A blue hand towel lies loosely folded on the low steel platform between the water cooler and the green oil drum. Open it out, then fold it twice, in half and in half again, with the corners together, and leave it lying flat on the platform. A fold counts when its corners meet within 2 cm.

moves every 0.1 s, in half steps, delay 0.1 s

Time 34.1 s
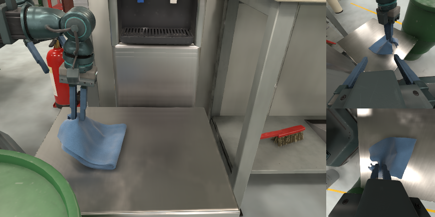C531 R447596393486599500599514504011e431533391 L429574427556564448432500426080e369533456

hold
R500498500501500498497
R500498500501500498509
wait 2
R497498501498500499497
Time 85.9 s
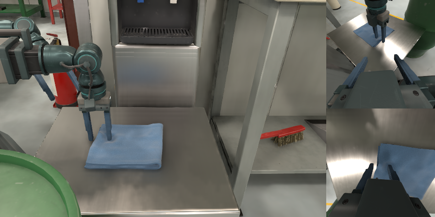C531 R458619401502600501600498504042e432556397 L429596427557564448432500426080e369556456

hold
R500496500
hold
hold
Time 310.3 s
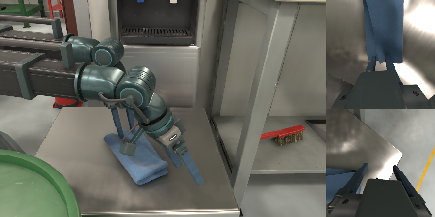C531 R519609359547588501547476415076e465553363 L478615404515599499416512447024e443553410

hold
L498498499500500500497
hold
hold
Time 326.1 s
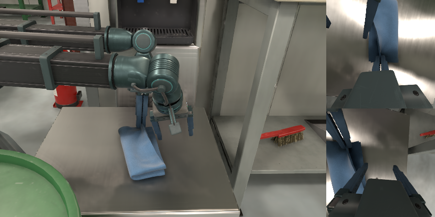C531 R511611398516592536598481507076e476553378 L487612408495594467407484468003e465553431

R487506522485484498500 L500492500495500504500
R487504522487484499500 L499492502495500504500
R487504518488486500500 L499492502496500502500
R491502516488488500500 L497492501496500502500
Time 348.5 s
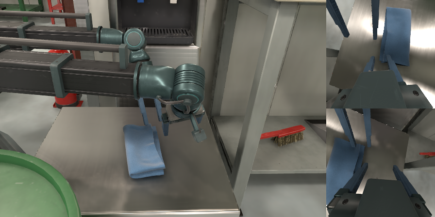C531 R516608400502583555596483522076e490555369 L497610411523588459407507464035e457555438

L511500502500502507500
L508502502502502508500
L506504501504502509500
L503504499504502509500
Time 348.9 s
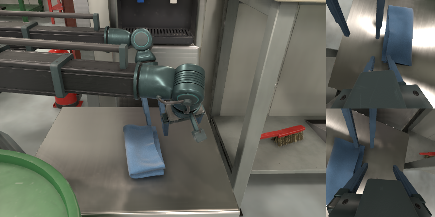C531 R516608400502583555596483522076e490555369 L499612412516590460406502465035e463555438

L503504499507502508500
L502506501508500509500
L503506499508500509500
L503506499510502510500
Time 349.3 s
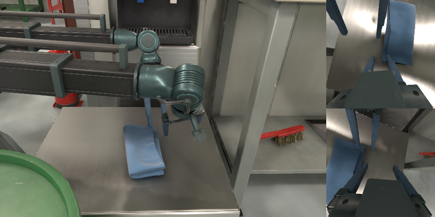C531 R516608400502583555596483522076e490555369 L500613412511593464406498465035e468555436

L501506498511502509500
L500506500511502509500
L500506500512500507500
L500506500512500507500
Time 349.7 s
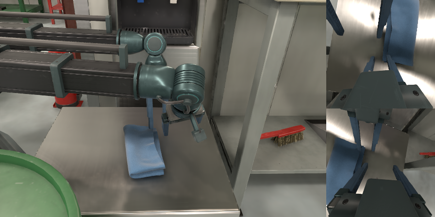C531 R516608400502583555596483522076e490555369 L500616412504596473406494466035e473555431

L500504500512500507500
L499502502510500506500
L497502501510500503500
L498500499508502502500
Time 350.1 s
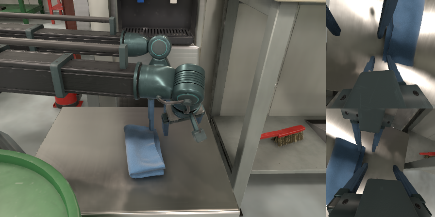C531 R516608400502583555596483522076e490555369 L500617412500598480406493466035e475555427

L498500499506502501500
hold
hold
hold
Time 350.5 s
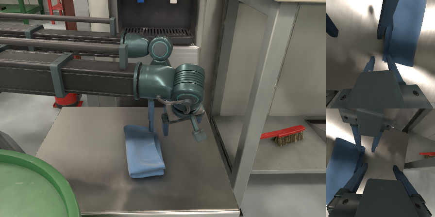C531 R516608400502583555596483522076e490555369 L500617412499598482406493466035e476555425

hold
hold
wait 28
L497496501497500498500
L499494502493498496500
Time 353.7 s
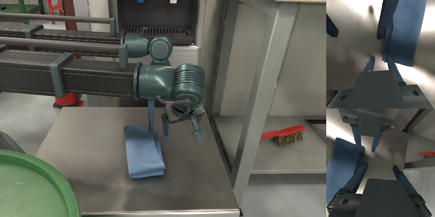C531 R516608400502583555596483522076e490555369 L500617412500598482406493466035e475555426

L499494502493498496500
L500494500494500494500
L500494500494500494500
L498492499492500493500
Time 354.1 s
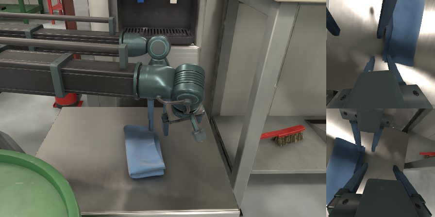C531 R516608400502583555596483522076e490555369 L500616412503597477406495466035e473555428

L498492499493500496500
L498494499493500496500
L498494499494500494500
L497492501494500494500
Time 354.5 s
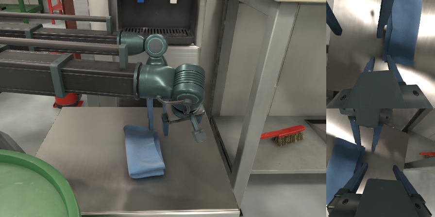C531 R516608400502583555596483522076e490555369 L500615412506596473406496466035e471555431

hold
L500494500495498497500
L500492500496498495500
L499492502496500495500
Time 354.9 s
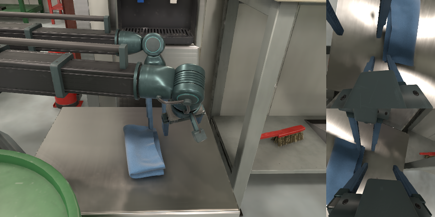C531 R516608400502583555596483522076e490555369 L500615412509595470406498465035e470555432

L499494502496500495500
L500494500495500497500
L498492499495500497500
L498494499496500495500
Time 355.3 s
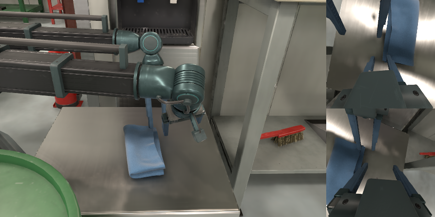C531 R516608400502583555596483522076e490555369 L500614412510594467406498466035e468555434

L498494499
L498494499498500496500
L500492500496500495500
L499492502495500497500
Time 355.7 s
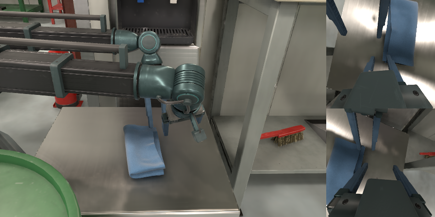C531 R516608400502583555596483522076e490555369 L500613412513593465406500466035e467555435

L498492499495498497500
L498490499493498496500
L498488499492500493500
L500488500492500493500
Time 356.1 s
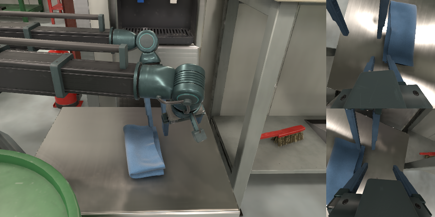C531 R516608400502583555596483522076e490555369 L500612412516591461406502465035e465555437

L500490500493500496500
L499490502495500497500
L499492502496500495500
L497492501
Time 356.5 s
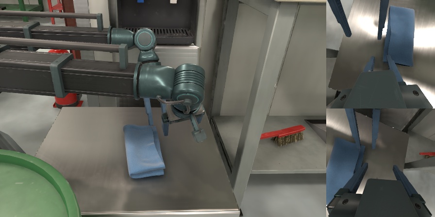C531 R516608400502583555596483522076e490555369 L500611412519589458406503465035e463555439

L498494499
L498496499498500499500
hold
hold
R498494499 L500496500
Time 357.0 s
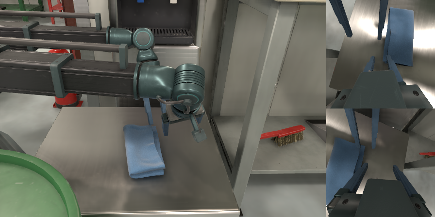C531 R516608400502583555596483522076e490555369 L500610412519588457406503465035e463555440

R498486499e501492498 L500488500e500492500
R500472500e501478498 L499474502e500478500
R500456500e501464498 L497456501e499464502
R498442499e500454496 L498442499e498454503
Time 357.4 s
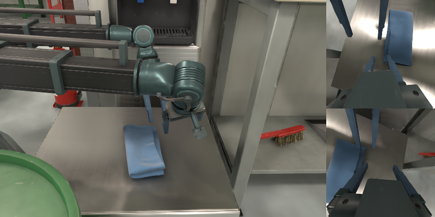C531 R516602400502583556596483522076e490551369 L500605412520588456406503465035e463551440

R497432501e501452491 L498434499e496452507
R497436501e500454493 L499438502e497454505
R500440500e502454497 L500442500e499454502
R500442500e501454498 L498442499e501454498
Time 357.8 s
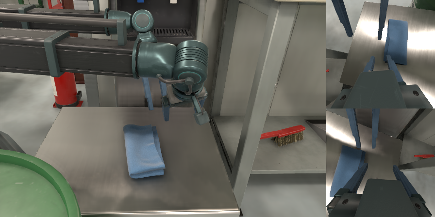C531 R516592400502582557596483521076e490541368 L501594412520587455406503465035e463541441

R498442499e501454498 L498440499e498454499
R497444501e500454500 L498444499e499454497
R497456501e501456505 L498456499e505456491
hold
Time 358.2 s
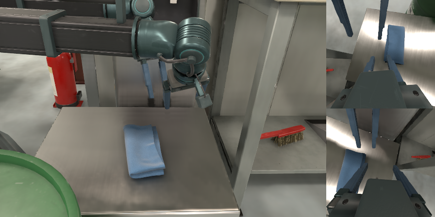C531 R516583400502583555596483522076e490531368 L500585412520588456406503465035e463531440

hold
R500498500
hold
hold
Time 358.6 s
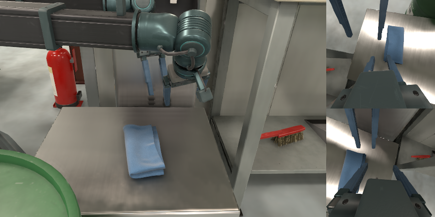C531 R516583400502583555596483522076e490530369 L500585412520588457406503465035e463530440

R487496495499500502504 L487496502502500501540
R473498491497500501500 L476498502502500501540
R463500488496500500500 L467498502503500499540
R460502486496500500500 L461500503504500500540
R454502483495500501500 L457502503503500502540
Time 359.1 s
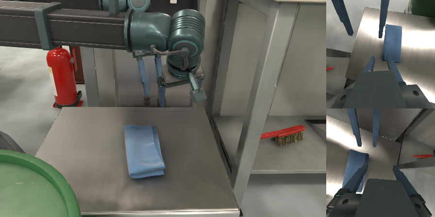C531 R510584398502585553596484522080e484530368 L494586412519589459406504465035e457530439

R450502483495500501500 L455500502503500502540
R448502482495500501500 L452500502504500500540
R444502481493500500500 L450500503506500501540
R442504480493500500500 L445500503505500503500
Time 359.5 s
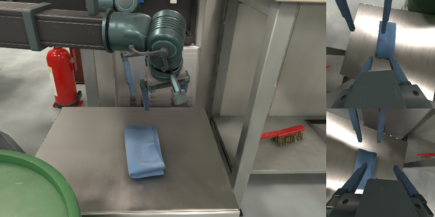C531 R501585395501586550596486522080e474530367 L486587413519590461406504465062e448530438

R439504481493500500500 L445502503505500503500
R440504479493500500500 L443502502506500501500
R439504478492498502500 L443502502506500501500
R439502478494498503500 L443502502505500503500
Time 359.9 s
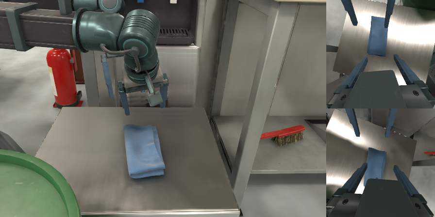C531 R486587390500589545596488523080e462530366 L473588413517592465406504465080e437530437

R441502478494500503500 L446502501505500503500
R443502479493500500500 L445500503
R446502482493500500500 L447500504504500500500
R447502483493500500500 L450502503506500501500
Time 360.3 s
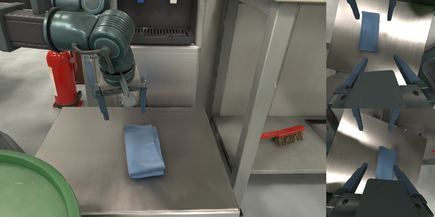C531 R475588385499591541597490524080e451530365 L462589414516593468406504465080e427530436

R450502483495500501500 L453502501505500503500
R454502483495498501500 L457500503503500502500
R458502485495498501500 L461500503503500502500
R463500488495500501500 L464500502
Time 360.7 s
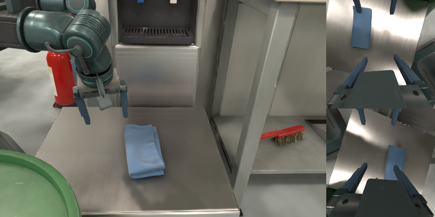C531 R466589382498593538596492525080e442530365 L454589414515594471406504465080e419530434

R468500491 L472500500502500501500
R481498493497500501500 L484498500
R492498498 L494498499
hold
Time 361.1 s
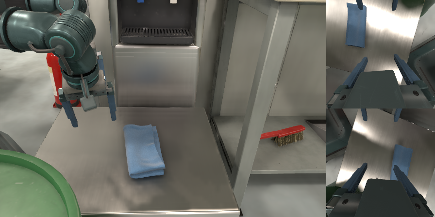C531 R461589381498594535597493525080e438530365 L449590415514595472406504465080e415530434

hold
hold
hold
hold
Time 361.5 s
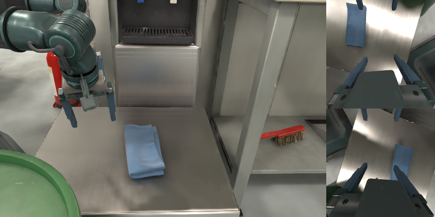C531 R461589381498594535597493525080e438530365 L449590414514595472406503465080e416530434

hold
hold
hold
hold
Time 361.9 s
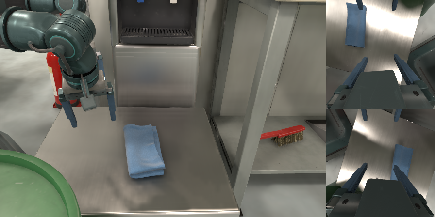C531 R461589381498594535597493525080e438530365 L449590414514595472406503465080e416530434

done
